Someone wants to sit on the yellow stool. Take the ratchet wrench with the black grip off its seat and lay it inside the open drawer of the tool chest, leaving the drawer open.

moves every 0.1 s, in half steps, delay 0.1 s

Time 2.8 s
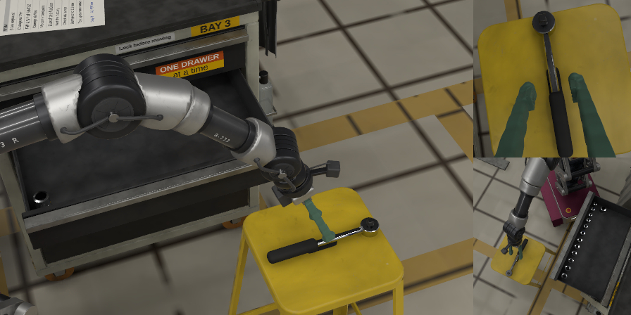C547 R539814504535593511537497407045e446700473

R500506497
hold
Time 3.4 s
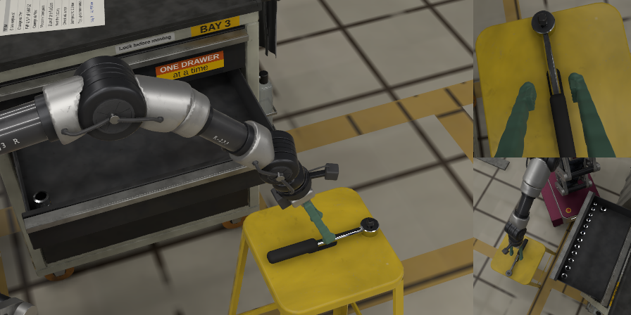C547 R539815504536593511536497407045e446701473

R496496493
R496496493
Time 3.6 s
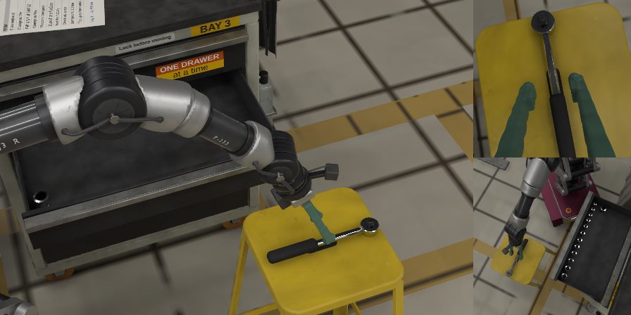C547 R539815504536593511536497407045e446701473

hold
hold
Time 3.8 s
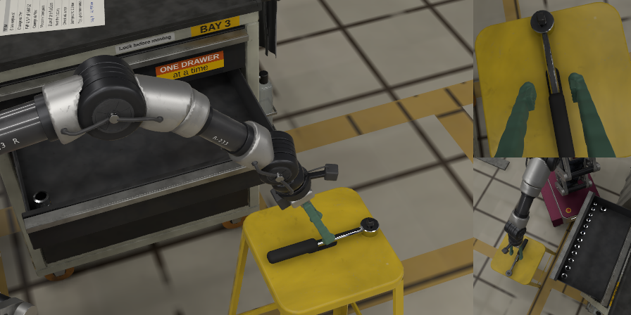C547 R539815504536593511536497407045e446700473

R499502496
R500504497
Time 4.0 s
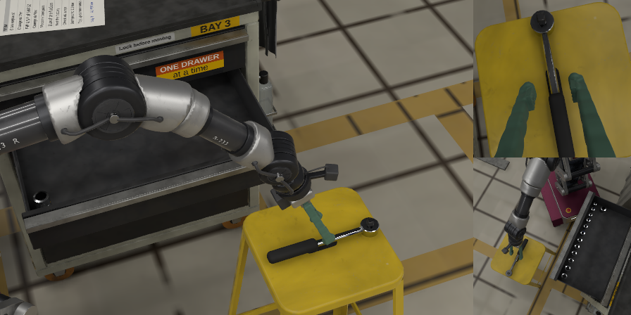C547 R539815504536593511536497407045e446701473

R501510496
R503516497
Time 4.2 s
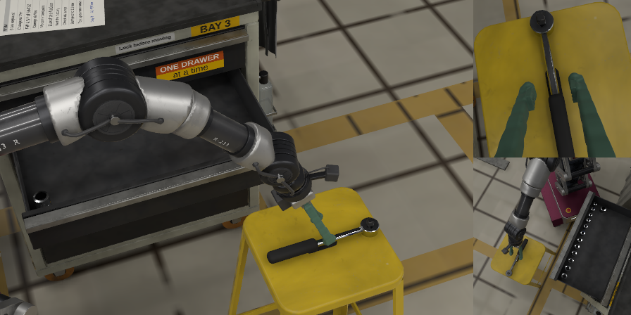C547 R539816504536593511536497407045e446702473

R503520497
R504522499
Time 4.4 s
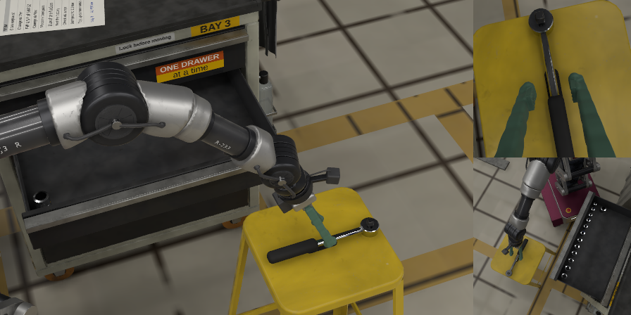C547 R540818504536593511536497407045e447705473

R503524500
R504524499
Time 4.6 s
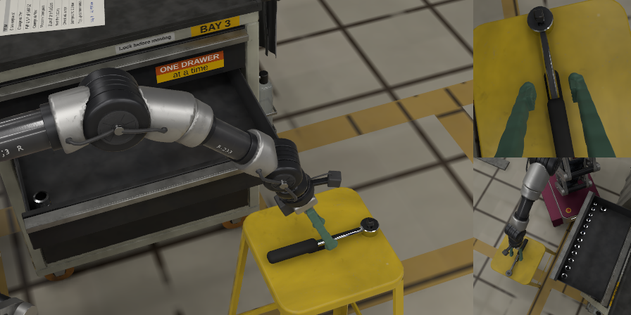C547 R541821504535593511536497407045e447709473

R503522497
R501518496
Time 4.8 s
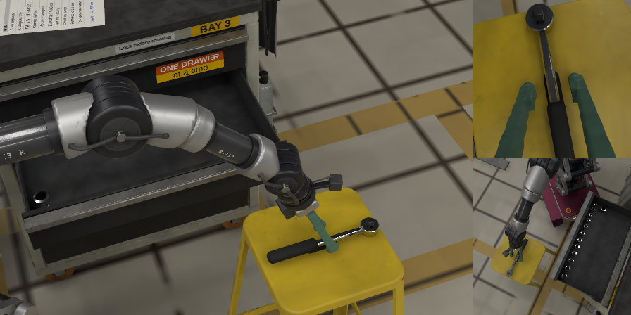C547 R542824504535593511536497407045e447712473

R500512497
R499506496
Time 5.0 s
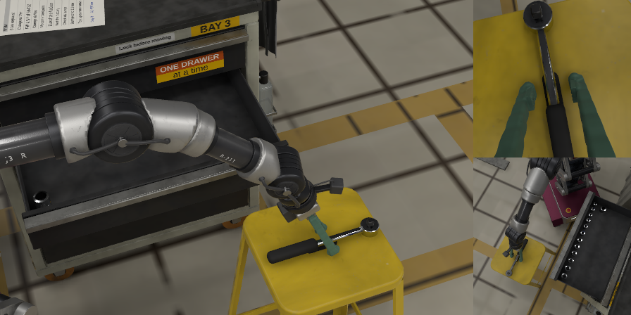C547 R542826504536593511536497407045e448714473

R496502496
hold
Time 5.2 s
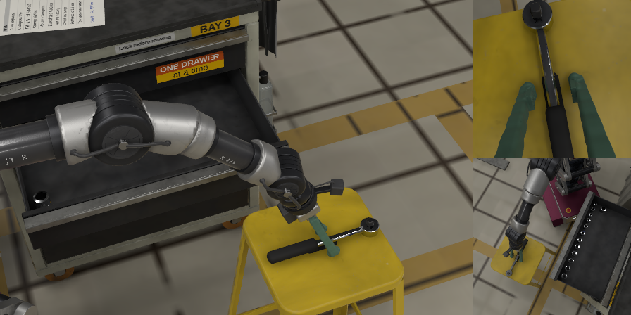C547 R542826504536593511536497407045e448715473

hold
hold
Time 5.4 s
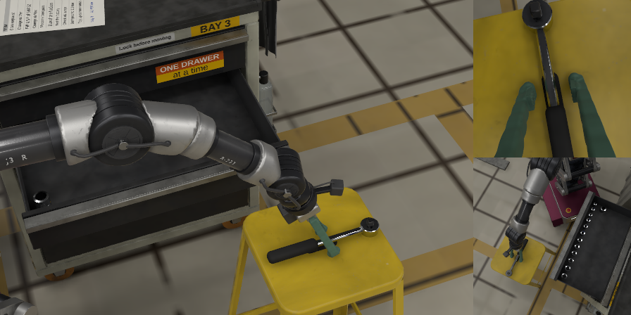C547 R542826504536593511536497407045e448715473

hold
R497496497
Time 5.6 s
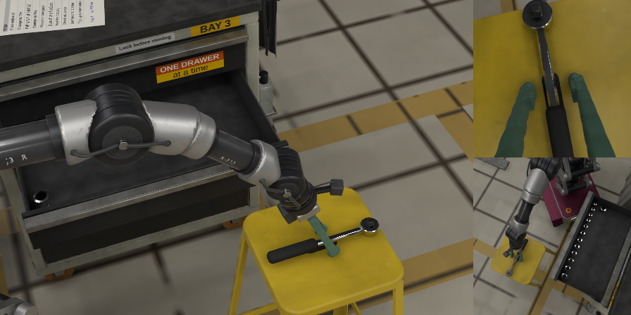C547 R542826504536593511536497407045e448715473

hold
R497498497
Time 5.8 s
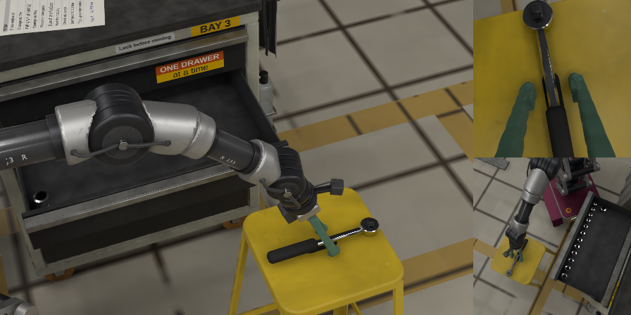C547 R542826505536593511536497407045e448715473

hold
hold
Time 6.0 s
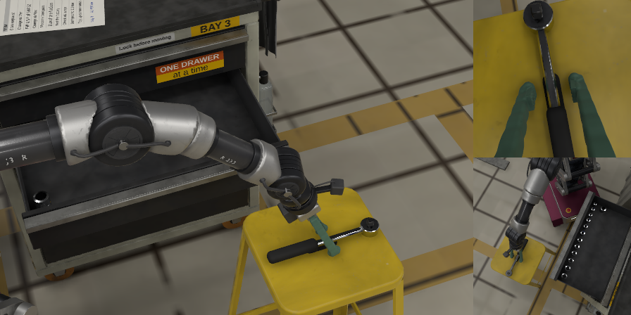C547 R542826505536593511536497407045e448715473

R496496496500502500460
R496496496500502500460
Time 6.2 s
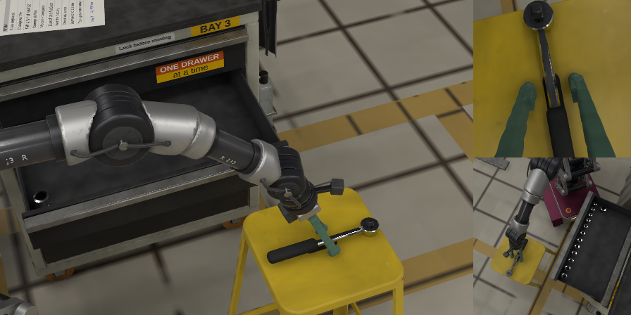C547 R542826505536593511535497406040e447715473

R496498496501500499460
hold
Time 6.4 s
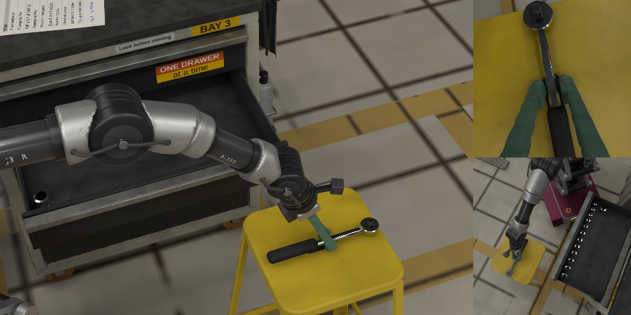C547 R542826505536593511535497406013e447715473

hold
hold
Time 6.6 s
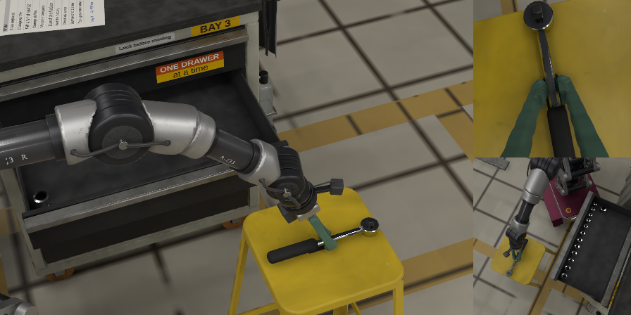C547 R542826505536593511535497406013e448715473

hold
hold
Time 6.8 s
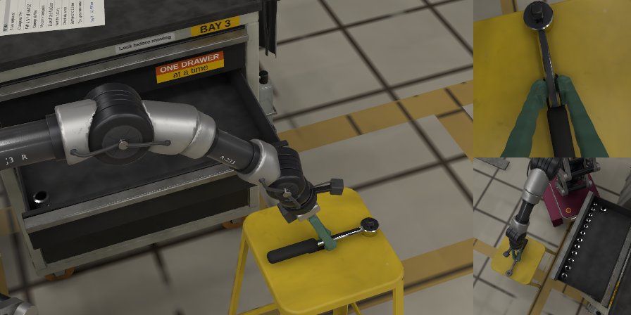C547 R542826505536593511535497406013e448715473

R497494494
R497490494
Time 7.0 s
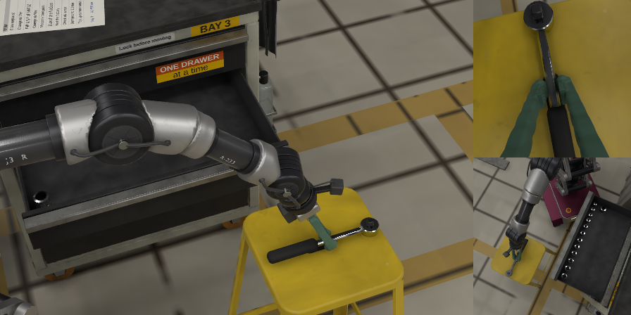C547 R542826505536593511535497406013e448715473

R497482494
R497474497
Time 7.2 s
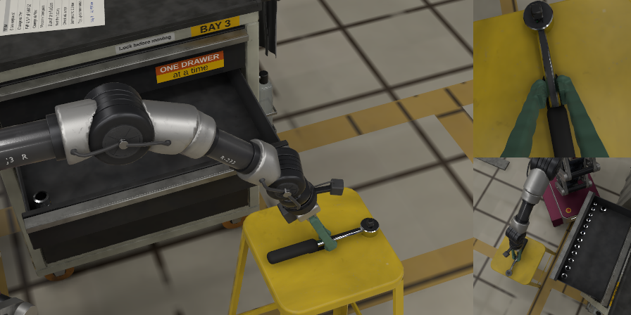C547 R542825505536593511535497406013e448714473

R497470497
R496468496
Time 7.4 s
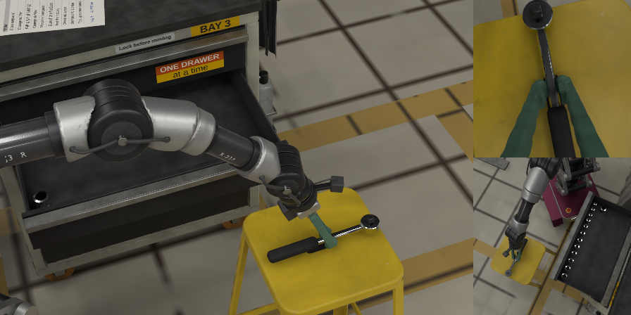C547 R542823505536593511535497406013e447712473

R496468496
R496472496500500503500
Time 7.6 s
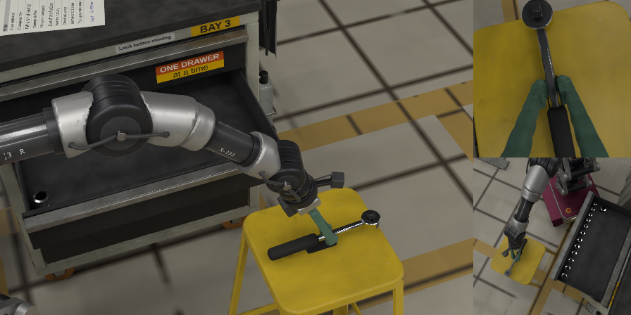C547 R542820505536593511535497406013e447709473

R497478497
R496484496
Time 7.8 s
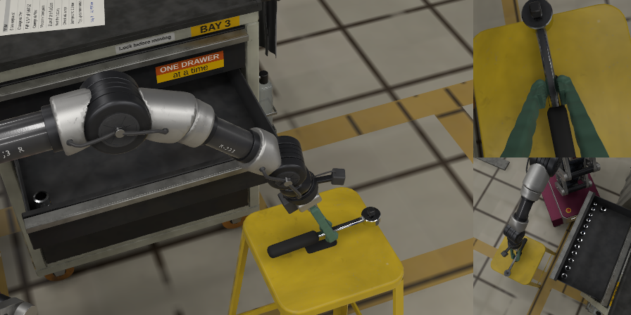C547 R543818505535593511535498407013e447708473

hold
R496494496
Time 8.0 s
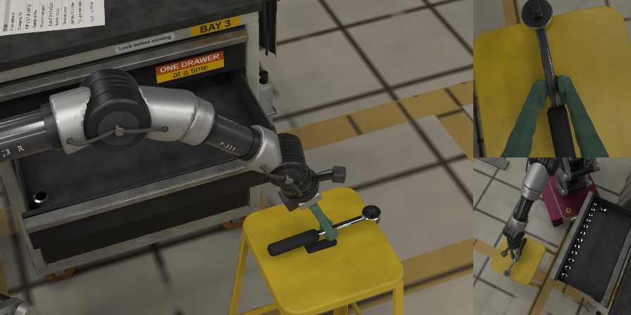C547 R542817505535593511535497407013e447707473

hold
hold
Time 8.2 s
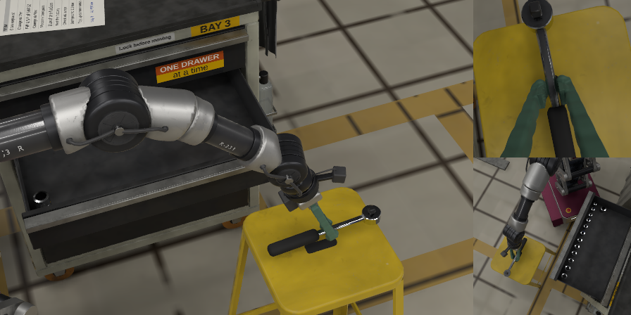C547 R543817505535593511535498407013e447707473

hold
hold
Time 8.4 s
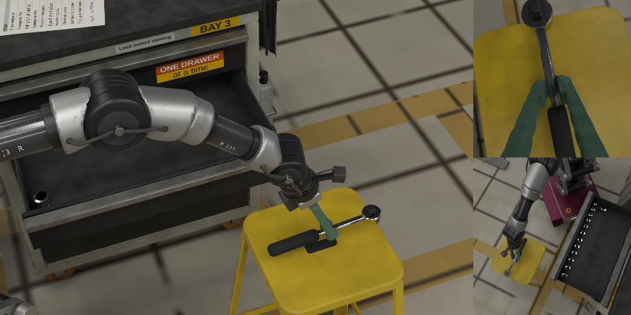C547 R542817505535593511535498407013e447707473

hold
R494494494
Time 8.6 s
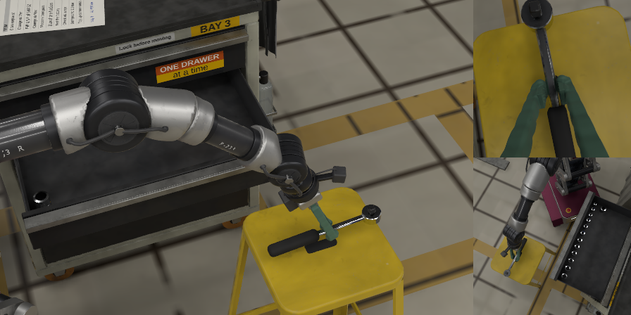C547 R542817505535593511535498407013e447707473

hold
hold
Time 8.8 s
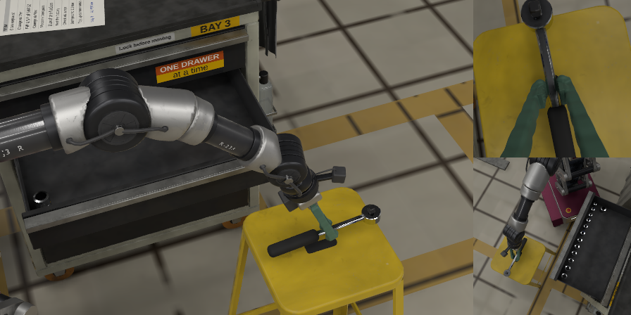C547 R542817505535593511535497407013e447707473

hold
R496492496
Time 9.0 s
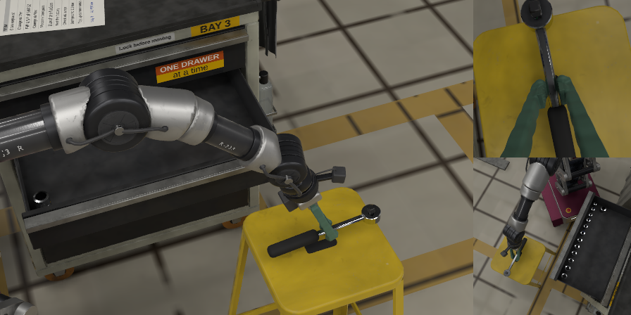C547 R542817505535593511535498407013e447707473

R496488496
R494482497
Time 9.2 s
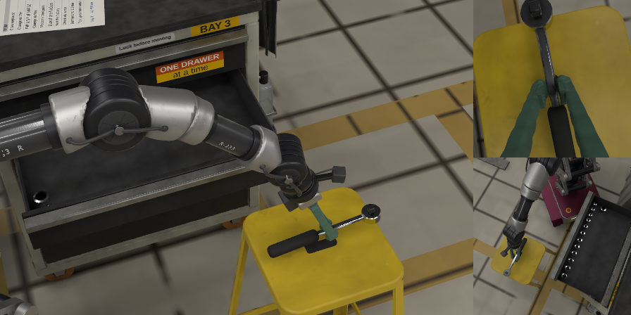C547 R542817505535593511535498407013e447706473

R493478499
R493470501
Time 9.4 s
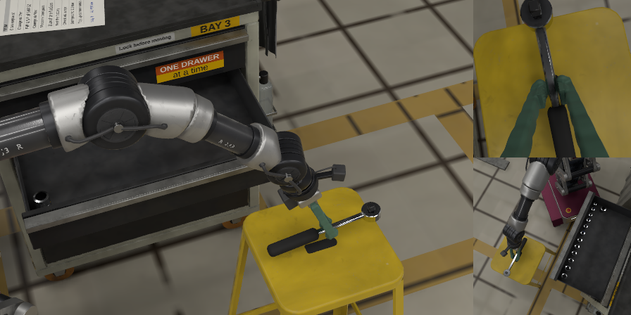C547 R542815505535593511535498407013e447705473

R490466504
R484462507
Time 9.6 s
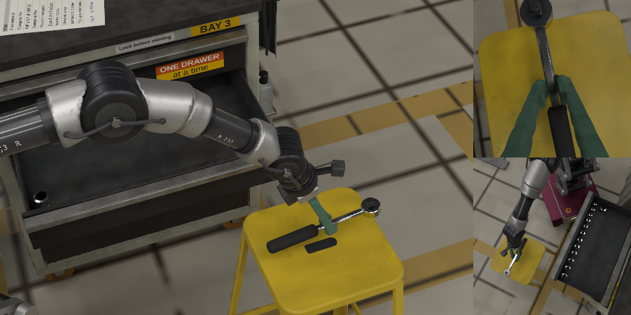C547 R541812506535593511535498407013e446702474

R479462510
R474460514
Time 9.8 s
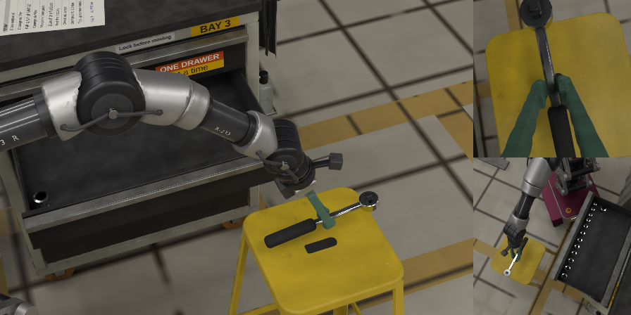C547 R540808507536593511535497407013e445697475

R470460518
R465458521500500503500
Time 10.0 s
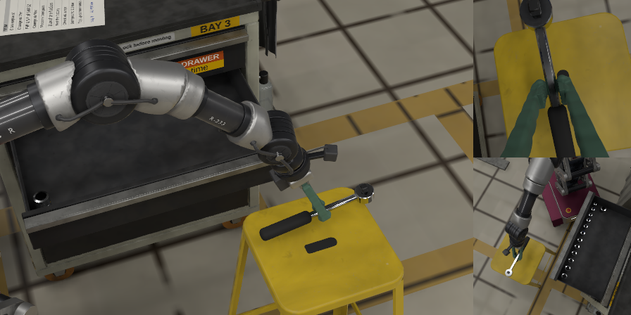C547 R537804510536593511535497407013e443692476

R460458525
R455460531
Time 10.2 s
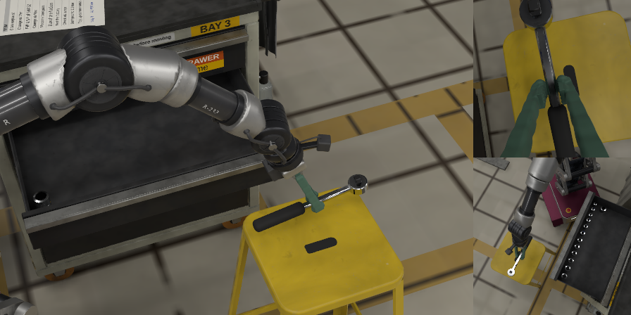C547 R533800513535593511536498407013e440687478

R452464534499500501500
R449468537
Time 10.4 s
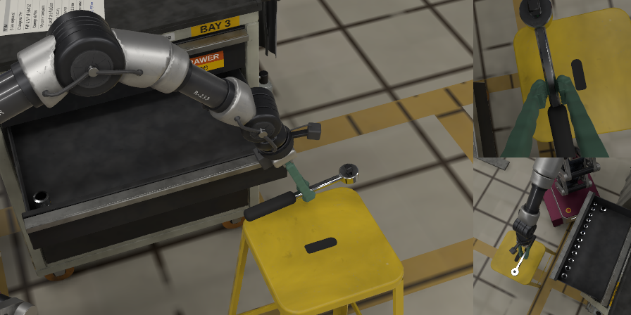C547 R528797517535593511535498407013e437681481

R446470539500500503500
R442472541
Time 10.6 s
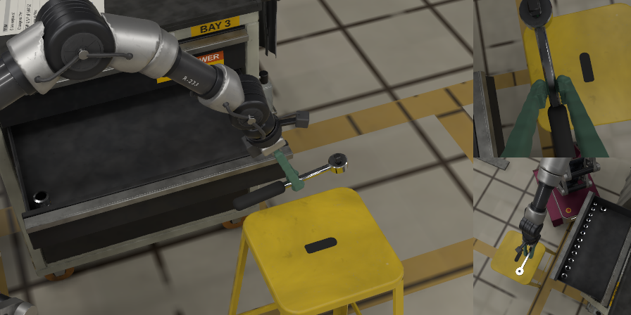C547 R522794522535593511536498407013e433677485

R442474541
R440476542499500501500
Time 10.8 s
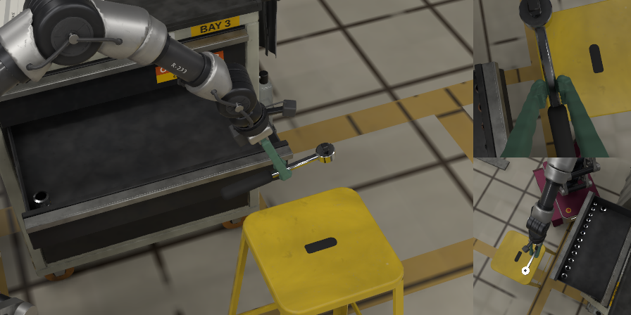C547 R516791526534593511536498407013e429673488

R436478546499500504500
R433482549
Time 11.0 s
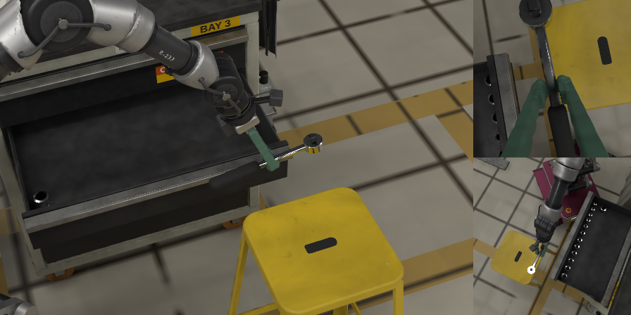C547 R509789532533594511536498407013e424670492

R433486546
R433490546499500501500
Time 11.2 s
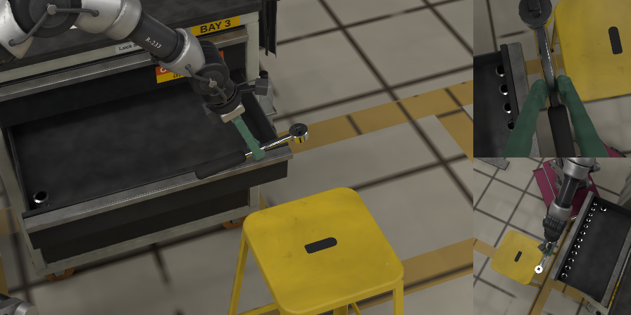C547 R502788537533594510536498407013e419667496

R432492548
R432494551
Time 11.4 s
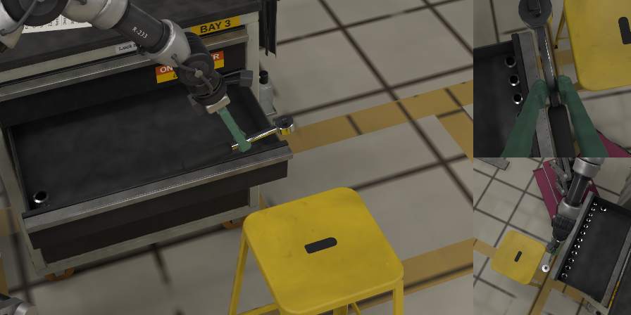C547 R495788543533594510536497407013e414665501

R433498549500500503500
R432502548
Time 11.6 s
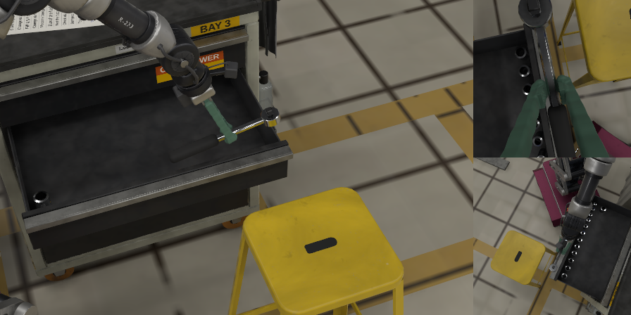C547 R488788549532594510535498407013e409665505

R432506548500500503500
R435512548
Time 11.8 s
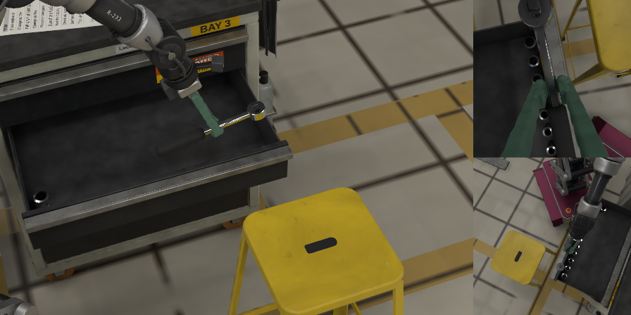C547 R481789554532594510535498407013e404664509

R439516549499500501500
R440520548
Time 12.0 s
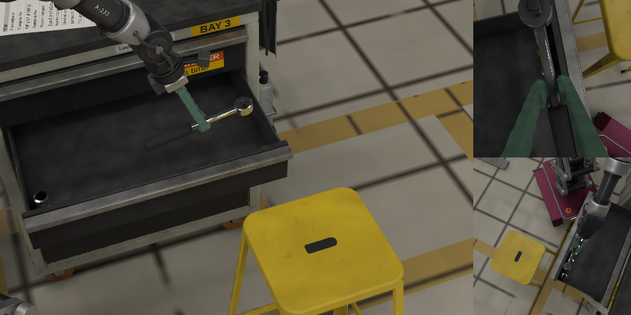C547 R474791560531595509535498406013e399666514

R443522545
R448526541
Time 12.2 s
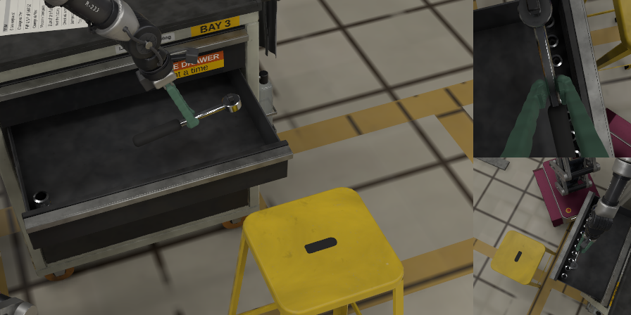C547 R468794566531595509535497406013e395668518

R452530537500500503500
R455532531
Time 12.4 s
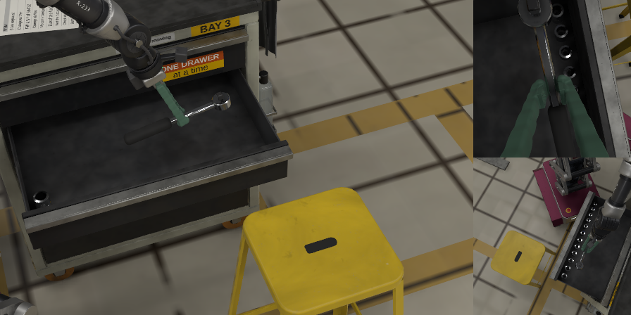C547 R463798570531595509535497406013e391671522

R457536528
R465538524
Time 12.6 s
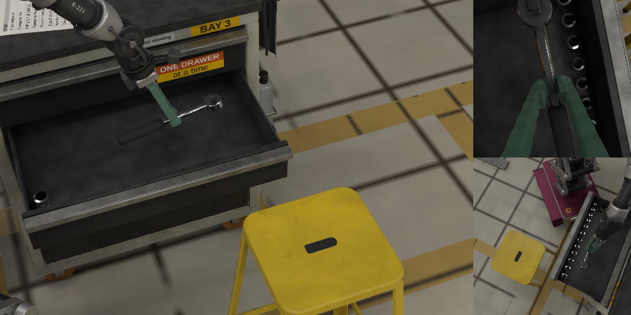C547 R458803574530595509535497406013e389675525

R470540518
R474542514
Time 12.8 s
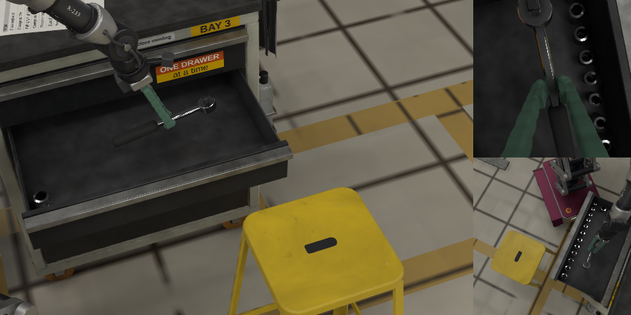C547 R455808576530595509535497406013e387679527

R480540511500500503500
R486538508
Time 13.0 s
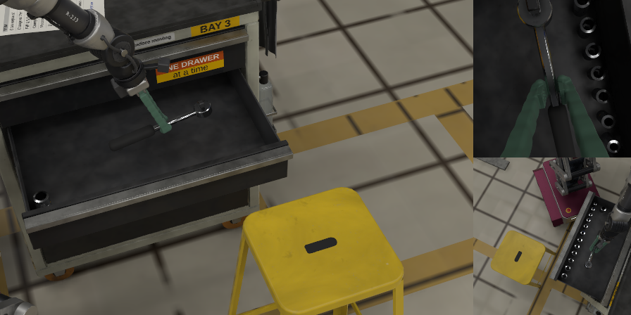C547 R453813578529595508535497406013e387683529

R490536504
R492532503
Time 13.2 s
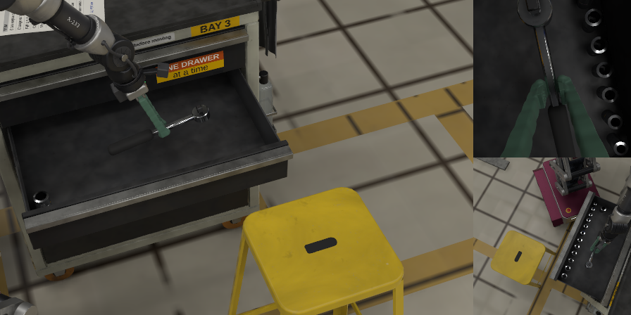C547 R452817579529595508535497406013e387686531

R493528501
R496522499
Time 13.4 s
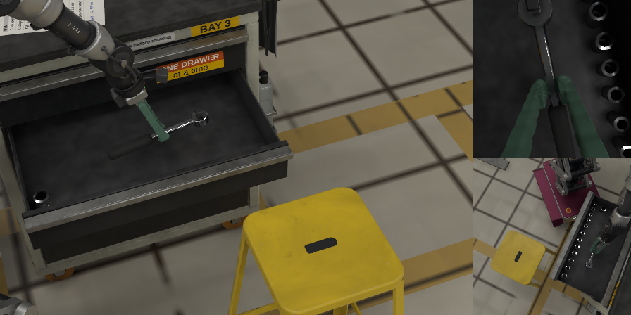C547 R451821579529595508535498406013e387689532

R497514497
R500506497
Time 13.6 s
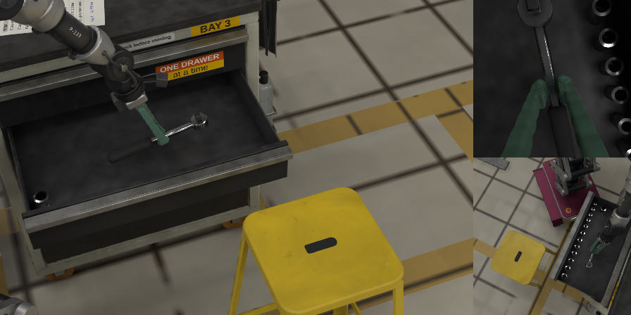C547 R451823579529595508535498406013e387691532

R499502496
R499500496
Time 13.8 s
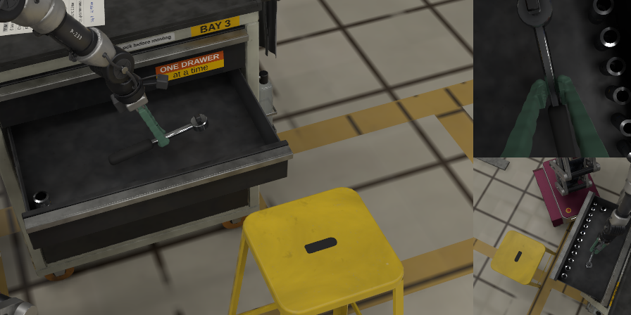C547 R451824579529595509535498406013e388692532

hold
hold
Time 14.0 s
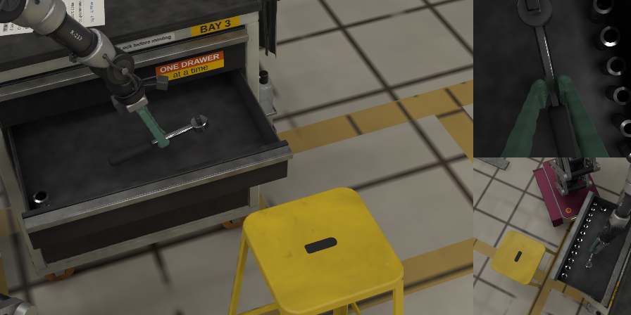C547 R451825579529595509535498406013e388692532

hold
hold
